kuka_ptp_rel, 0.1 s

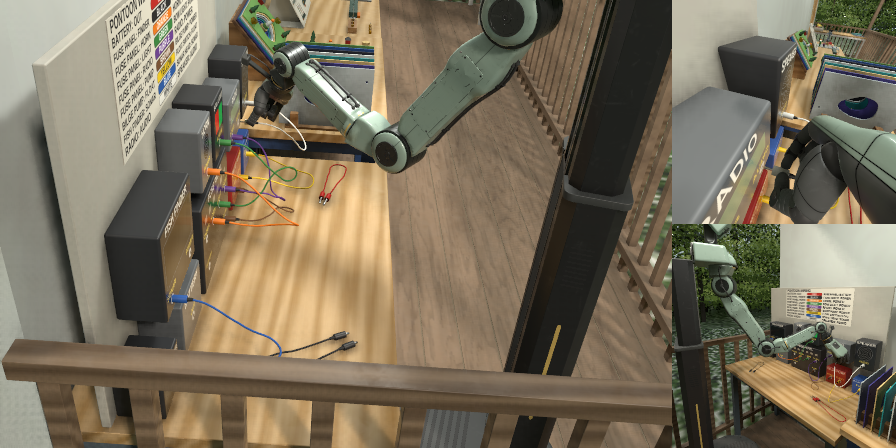R joints 23 27 89 -12 -83 65, 708 -271 200, 39 23 -89, 18 -97 -17, 1, tips 24 41 129, 25 67 131, 8 54 76, -14 52 68. Torso joints 694. Base. Camera 80 1264 964, 20 -82 -54, -96 -28 6

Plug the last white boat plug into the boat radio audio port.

PTP_REL {A1 -0.07, A2 0.16, A3 -0.28, A4 -0.04, A5 0.12, A6 0.09}
GRIP(0.0)
